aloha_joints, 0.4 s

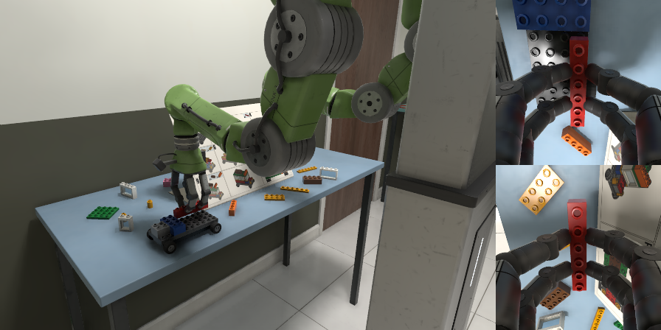R joints -6 -26 52 76 46 -129 52, 420 -161 100, 0 0 -100, 100 0 0, 9, tips 18 -13 145, 18 13 146, -18 13 145, -18 -13 145. L joints -4 -15 24 94 131 132 -46, 395 181 66, -3 1 -100, 100 -2 -3, 9, tips 18 12 145, 18 -13 146, -18 -13 145, -18 13 145. Torso joints 770. Base. Camera -237 587 413, 69 -66 -31, -69 -72 0
[-0.062, -0.269, 0.421, 1.649, 2.280, 2.312, -0.806, 0.07, 0.018, 0.012, 0.145, 0.018, -0.013, 0.146, -0.018, -0.013, 0.145, -0.018, 0.013, 0.145, -0.104, -0.445, 0.906, 1.333, 0.810, -2.246, 0.906, 0.07, 0.018, -0.013, 0.145, 0.018, 0.013, 0.146, -0.018, 0.013, 0.145, -0.018, -0.013, 0.145, 0.770, 0.000, 0.000, 0.000]

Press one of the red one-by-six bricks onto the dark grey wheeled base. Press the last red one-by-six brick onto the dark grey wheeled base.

[-0.052, -0.265, 0.412, 1.642, 2.292, 2.293, -0.811, 0.00, 0.018, -0.009, 0.134, 0.018, 0.016, 0.130, -0.018, 0.014, 0.130, -0.018, -0.013, 0.132, -0.103, -0.445, 0.906, 1.333, 0.810, -2.246, 0.906, 0.00, 0.018, 0.008, 0.136, 0.018, -0.016, 0.131, -0.018, -0.014, 0.131, -0.018, 0.014, 0.132, 0.770, 0.000, 0.000, 0.000]
